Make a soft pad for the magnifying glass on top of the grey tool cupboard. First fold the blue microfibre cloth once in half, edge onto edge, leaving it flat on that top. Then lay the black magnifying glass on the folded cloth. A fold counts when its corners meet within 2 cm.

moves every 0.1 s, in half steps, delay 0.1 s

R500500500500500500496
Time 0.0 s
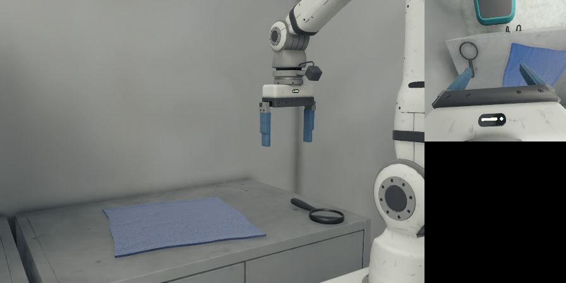C508 R542538486500600501412500452110e579446407

R482506500500502500500
R453514498500504500496
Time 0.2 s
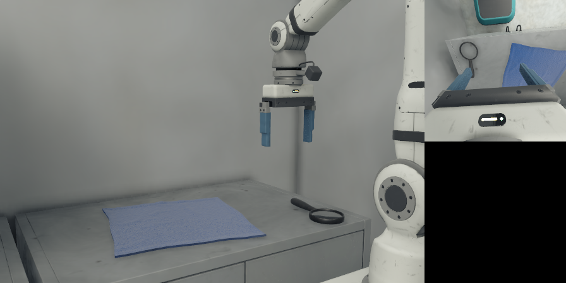C508 R542538486500600501412500452107e579446407

R423522498500504500496
R404528499500504500500
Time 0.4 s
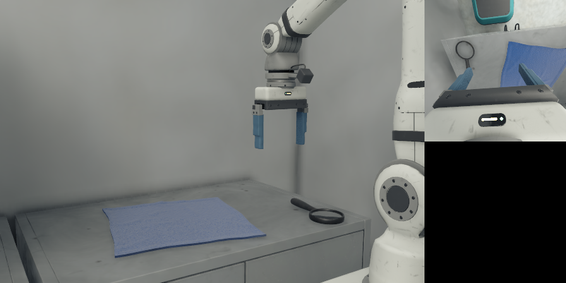C508 R536540486500600501412500453106e578446409

R394532498500504500496
R391534499500506500496
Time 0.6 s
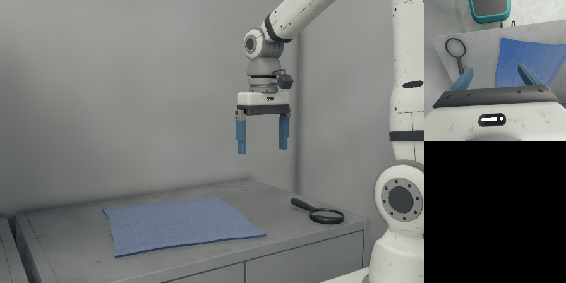C508 R526543486500600501411501454100e574446413

R392534497499506501496
R392534497499506501496
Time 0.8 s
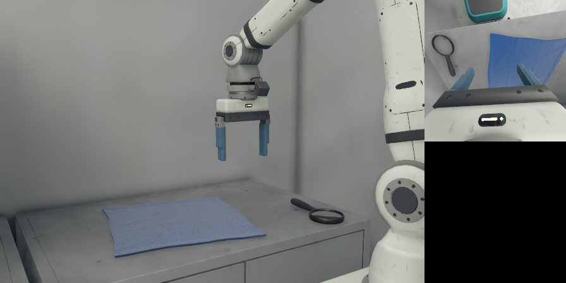C508 R514546486501600501410501456096e569447419

R394534498500504503496
R392536500501504501496
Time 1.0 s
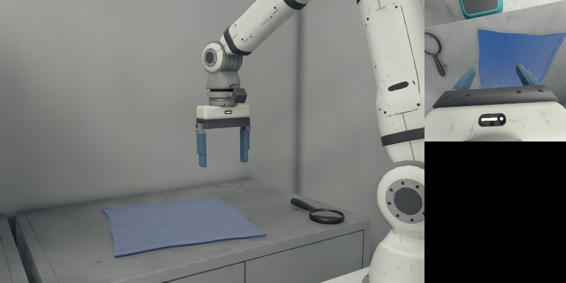C508 R503550485501600500409501458092e562449424

R394538498501506501496
R394540498500506500496
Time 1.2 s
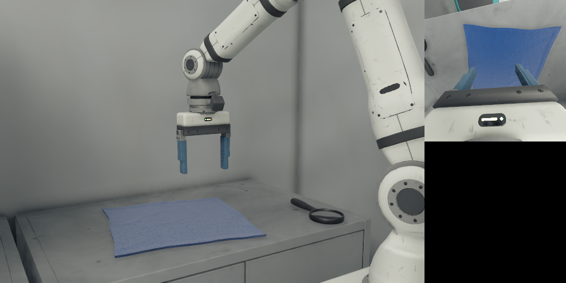C508 R492553485501600500409501459088e555451428

R394542498499506501496
R394542498500504503496
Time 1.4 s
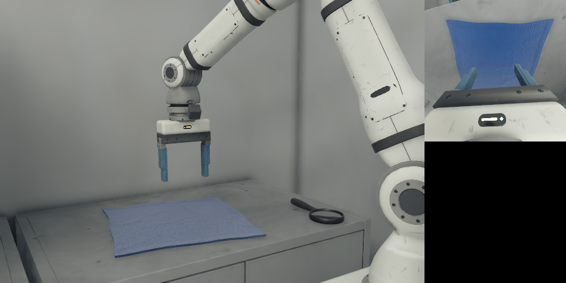C508 R482558485501600500408501462084e547454432

R397544498500504503496
R397546498501506501496
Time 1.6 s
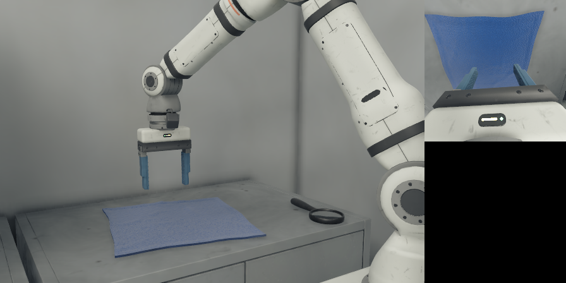C508 R471562485500600500407501463080e539459436

R398550500500506500496
R399552498499504501496
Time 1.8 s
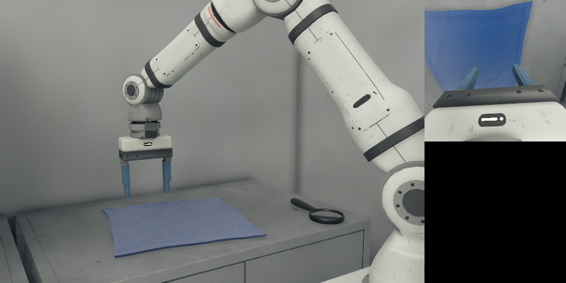C508 R460567485501600500406501465076e531464438

R411548500499504501496
R426538501501506501496
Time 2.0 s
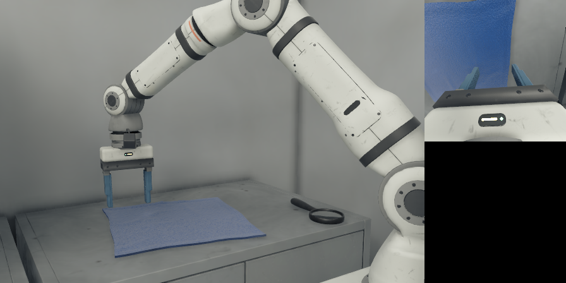C508 R450572485501600500406501466072e523470441

R453524501501504501496
R480510498500502503496
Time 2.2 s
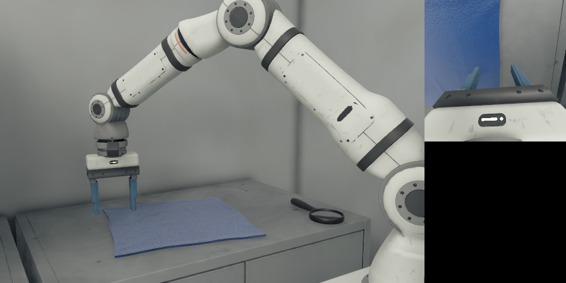C508 R443576485501600500405501468068e516476442

R497502500500500503496
R501500501500500500496
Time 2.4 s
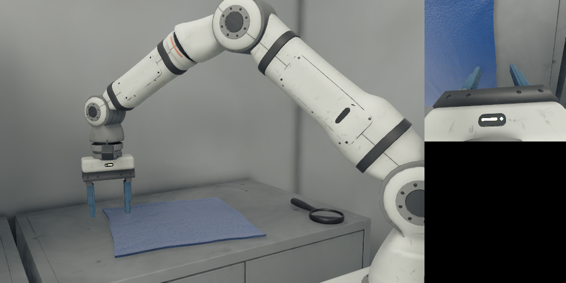C508 R442577485500600500405500469064e515478443

R500500500500500500496
R500500500500500500496
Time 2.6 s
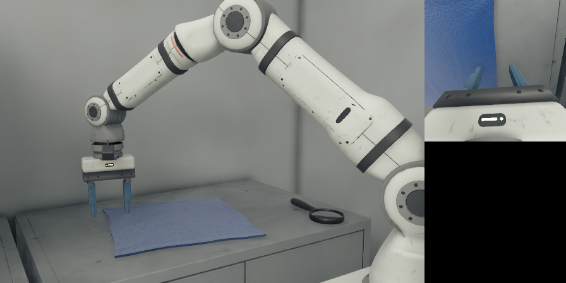C508 R442577485500600500405500469060e515478443

R501498499500500500496
R500498500500500500496
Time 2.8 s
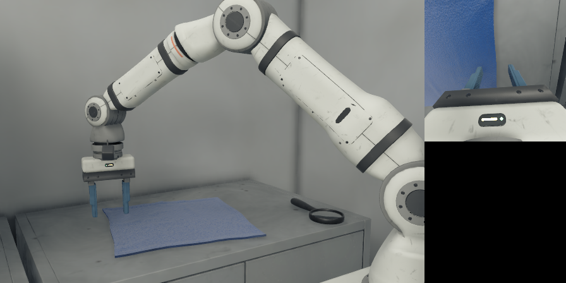C508 R442577485500600500405500469056e515478443

R500500500500500500496
R501500501500500500496
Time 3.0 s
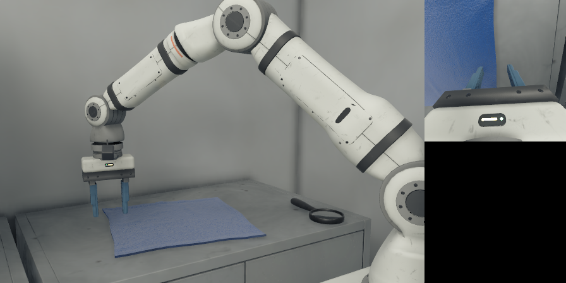C508 R442577485500600500405500469052e515478443

R500500500500500500496
R500500500500500500496
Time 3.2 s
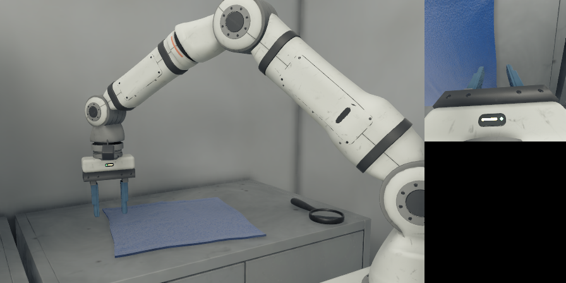C508 R442577485500600500405500469048e515478443

R500500500500500500496
R500498500500500500496
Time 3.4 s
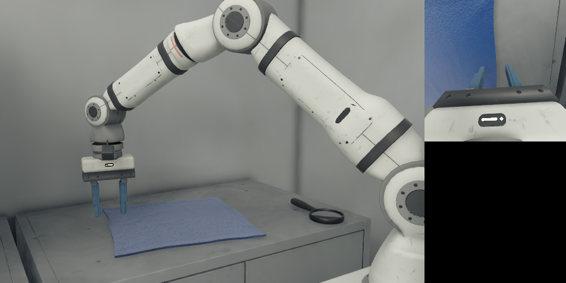C508 R442577485500600500405500469044e515478443

R500498500500500500496
R501500499500500500496
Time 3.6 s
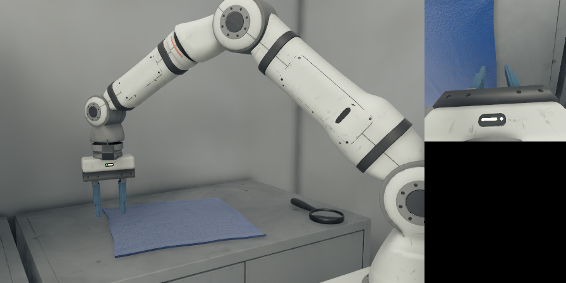C508 R442577485500600500405500469040e515478443

R501500499500500500495
R503510500
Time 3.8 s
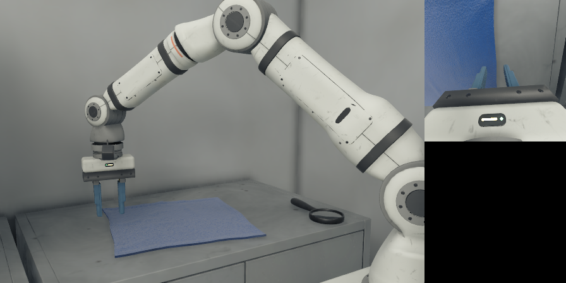C508 R442577485500600500405500469035e515478443

R504526501
R509538502
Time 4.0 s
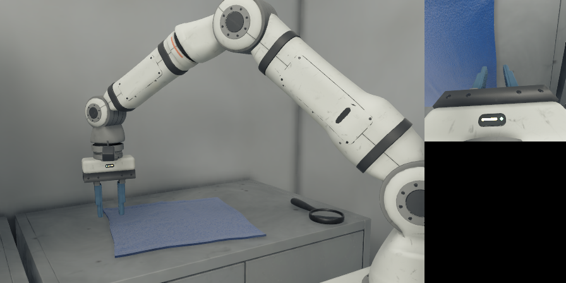C508 R442578485500600500405500469035e514478443

R509538502
R507530501
